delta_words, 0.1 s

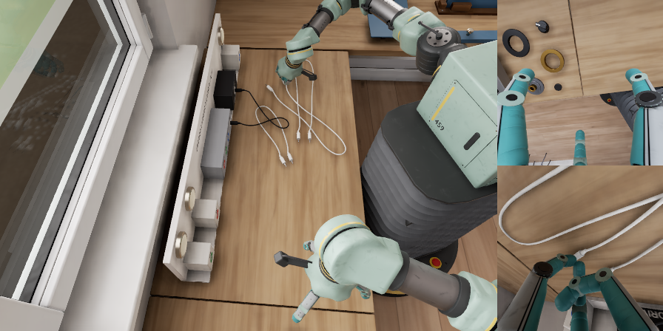R 99 947 954, -14 92 37, -84 8 -53, 10, tips 0 -15 148, -18 -10 95, 2 -3 141. L 120 699 137, 0 100 0, -29 0 96, 142, tips 0 82 147, 71 -41 147, -71 -41 147. Base. Camera 1690, -4 86 51, 100 4 0

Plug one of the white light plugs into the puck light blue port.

R up 7 tipaway 0 close 1t500503499i500500500m493506505 L right 0 tipaway 0 B500500500
